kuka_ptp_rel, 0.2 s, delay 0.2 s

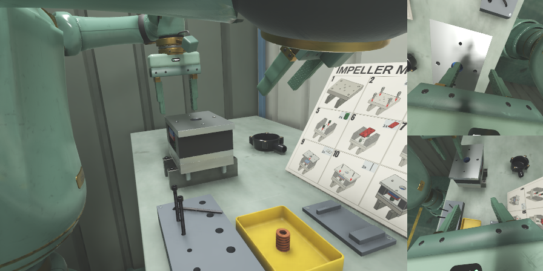R joints 86 40 -67 84 -92 101 84, 510 -117 248, -23 67 -71, 95 32 0, 70. L joints 105 32 -92 124 129 -107 37, 373 95 197, 0 0 -100, -100 -2 0, 66. Torso joints 304. Base. Camera 265 -479 287, 26 92 -27, 95 -29 -7

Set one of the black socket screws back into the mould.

R: PTP_REL {A1 -0.01, A2 0.01, A3 0.00, A4 -0.03, A5 0.01, A6 0.01, A7 -0.05}
L: PTP_REL {A1 1.39, A2 -4.30, A3 -1.34, A4 -1.53, A5 -0.14, A6 2.09, A7 7.12}
L: GRIP(51.9)
